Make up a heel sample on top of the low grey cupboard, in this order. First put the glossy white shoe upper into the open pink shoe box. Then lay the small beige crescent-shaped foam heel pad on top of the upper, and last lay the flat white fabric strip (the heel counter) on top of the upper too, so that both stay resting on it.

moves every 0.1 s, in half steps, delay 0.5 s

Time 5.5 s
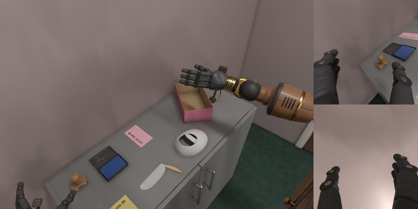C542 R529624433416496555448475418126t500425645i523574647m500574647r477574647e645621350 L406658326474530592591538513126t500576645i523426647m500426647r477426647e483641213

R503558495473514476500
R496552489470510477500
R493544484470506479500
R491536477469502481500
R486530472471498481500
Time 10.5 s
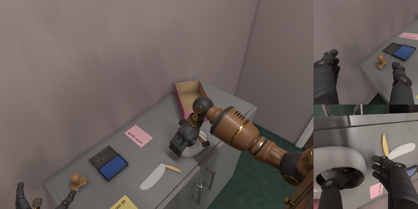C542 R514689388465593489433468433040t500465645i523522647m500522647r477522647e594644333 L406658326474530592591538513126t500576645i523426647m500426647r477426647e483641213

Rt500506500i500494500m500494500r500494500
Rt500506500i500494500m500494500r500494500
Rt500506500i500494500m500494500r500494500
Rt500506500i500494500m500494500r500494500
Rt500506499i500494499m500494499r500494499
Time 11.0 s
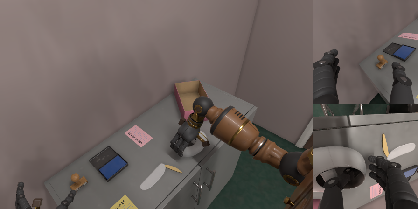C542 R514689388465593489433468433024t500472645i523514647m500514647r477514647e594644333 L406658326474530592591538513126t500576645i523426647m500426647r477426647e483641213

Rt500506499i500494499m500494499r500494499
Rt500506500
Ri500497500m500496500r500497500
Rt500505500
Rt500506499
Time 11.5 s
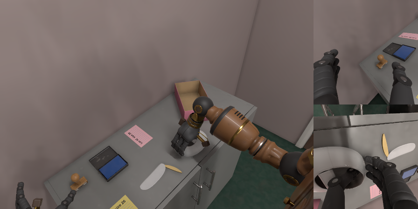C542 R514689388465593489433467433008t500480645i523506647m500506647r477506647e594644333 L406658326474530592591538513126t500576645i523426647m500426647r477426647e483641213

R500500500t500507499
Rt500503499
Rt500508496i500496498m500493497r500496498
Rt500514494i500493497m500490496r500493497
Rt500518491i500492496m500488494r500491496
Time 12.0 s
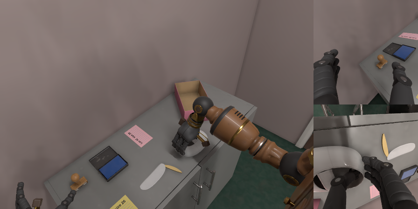C542 R514689388465593489433467433001t500485646i523500647m500503648r477501647e594644333 L406658326474530592591538513126t500576645i523426647m500426647r477426647e483641213

hold
hold
hold
R500484500
R500466500t500517492
R502454502
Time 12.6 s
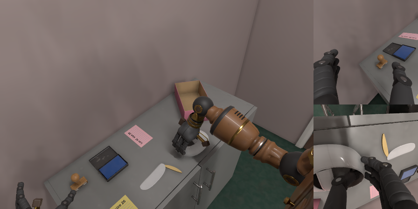C542 R514689388465593489433467433000t500486646i523497645m500503648r477498646e594644333 L406658326474530592591538513126t500576645i523426647m500426647r477426647e483641213

R501446504
R501432506
R502424509
R503426507
R501436504500500500500
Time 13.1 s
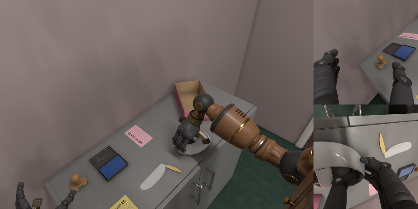C542 R514684388465593489433467433000t500487645i523496645m500504648r477496645e594643334 L406658326474530592591538513126t500576645i523426647m500426647r477426647e483641213

R501452504
R501468504
R500484502
R500494500
hold
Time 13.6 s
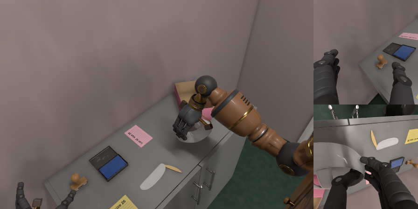C542 R515666390465593490433468433000t500487645i523496645m500504648r477496645e594641340 L406658326474530592591538513126t500576645i523426647m500426647r477426647e483641213

hold
hold
hold
hold
R504500511500508500500
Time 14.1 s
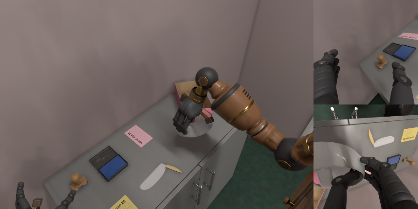C542 R515660391465593490433468433000t500487645i523496645m500504648r477496645e593640343 L406658326474530592591538513126t500576645i523426647m500426647r477426647e483641213

R506498522500518500500
R509496533500524500500
R511496541500530500500
R510496547500534500500
R510496549502536500500
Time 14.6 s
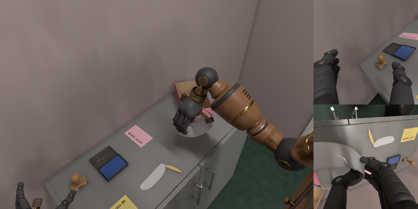C542 R515660391465593490432467434000t500487645i523496645m500504648r477496645e593640344 L406658326474530592591538513126t500576645i523426647m500426647r477426647e483641213

R510494549502536500500
R512494550500536500500
R512496550500536500500
R512496550502536500500
R510494549502536500500
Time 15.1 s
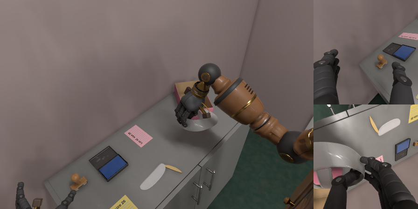C542 R517659402464593499417467455000t500487645i523496645m500504648r477496645e597638348 L406658326474530592591538513126t500576645i523426647m500426647r477426647e483641213

R510494549500536500500
R510496549500536500500
R512496550500536498500
R512496550502536498500
R510496549502536500500
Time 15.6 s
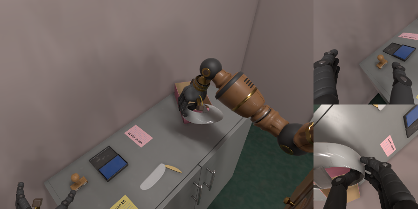C542 R520658417465593512407467486000t500487645i523496645m500504648r477496645e598635353 L406658326474530592591538513126t500576645i523426647m500426647r477426647e483641213

R510494549500538500500
R510494549500538500500
R510496549502536500500
R510496549502536498500
R510494549500536498500
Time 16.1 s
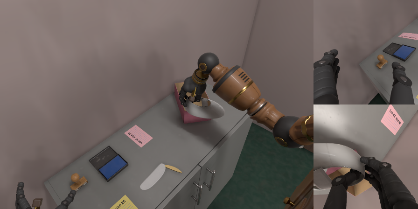C542 R523657431472593523407467519000t500487645i523496645m500504648r477496645e596632358 L406658326474530592591538513126t500576645i523426647m500426647r477426647e483641213

R510494549500536500500
R510496549500536500500
R510496549502536500500
R509494551502536500500
R509494551500536500500
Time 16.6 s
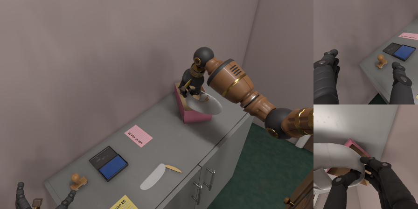C542 R526656445482593532420468550000t500487645i523496645m500504648r477496645e590627363 L406658326474530592591538513126t500576645i523426647m500426647r477426647e483641213

R508494549500536500500
R508496549502536498500
R510496549502536498500
R509494551500536500500
R510494547500532500500
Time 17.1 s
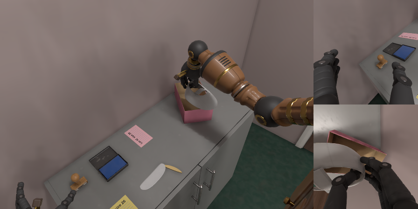C542 R529655460494593536442468575000t500487645i523496645m500504648r477496645e582620370 L406658326474530592591538513126t500576645i523426647m500426647r477426647e483641213

R508494541502528500500
R505496532502522500500
R504496521500516500500
hold
hold
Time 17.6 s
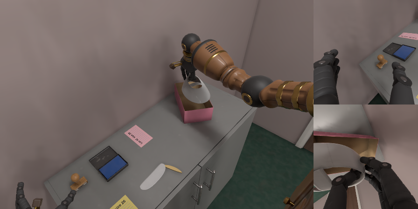C542 R532654474507593535471468590000t500488645i523496645m500504648r477496645e571606378 L406658326474530592591538513126t500576645i523426647m500426647r477426647e483641213

hold
hold
hold
R500498500 L500498500
Re502510500 Le498506498
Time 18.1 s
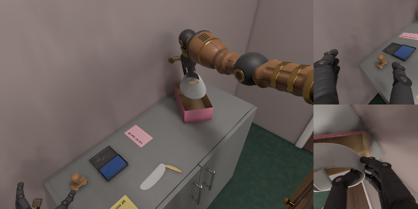C542 R533653480512593534485468594000t500488645i523496645m500505648r477496645e564590384 L406658326474530592591538513126t500576645i523426647m500426647r477426647e483641213

Re504520499 Le497512497
R502498500e504526499 Le495518495
Re504526501 L500496500e493520494
Re504530501 Le493524494
Re502532500 Le491526494
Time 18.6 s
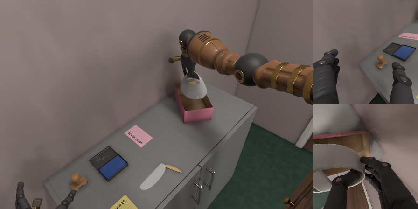C542 R533653480512593534485468593000t500488645i523496645m500505648r477496645e564590384 L406658326474530592591538513126t500576645i523426647m500426647r477426647e483641213

Re502534500 Le491530494
Re502534502 Le489532494
Re502534502 Le487532495
Re500532502 Le487532495
Re499530504 Le487532495
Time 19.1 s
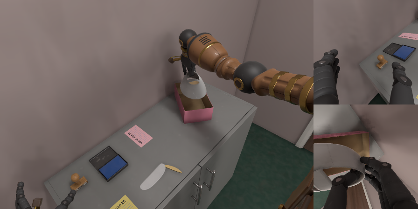C542 R533653480512593534485468593000t500488645i523496645m500505648r477496645e565597384 L406658326474530592591538513126t500576645i523426647m500426647r477426647e482646212

Re499530504 Le487532495
Re499528504 Le484532497
Re497526503 Le484532497
Re497526503 Le484532499
Re497526503 Le484532499
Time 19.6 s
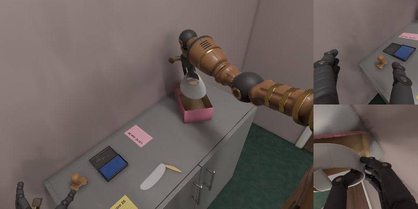C542 R533653480512593534485468593000t500488645i523496645m500505648r477496645e566607384 L406658326474530592591538513126t500576645i523426647m500426647r477426647e478655211

Re497522503 L500500498e484530499
Re497518503 Le488524499
R500500498e498514502 Le489520502
Re498512502 Le491516502
R500500500 L500500500
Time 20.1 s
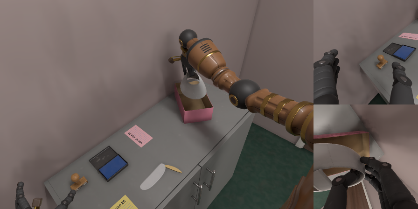C542 R533653480512593534485468593000t500488645i523496645m500505648r477496645e565615385 L406657326474530592591538513126t500576645i523426647m500426647r477426647e474665210

Re498506502 Le498508502
hold
hold
hold
hold
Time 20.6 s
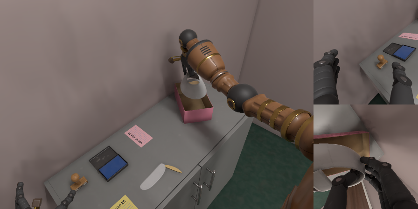C542 R533653480512593534485468593000t500488645i523496645m500505648r477496645e565620386 L406658326474530592591538513126t500576645i523426647m500426647r477426647e471671210

hold
hold
hold
hold
hold
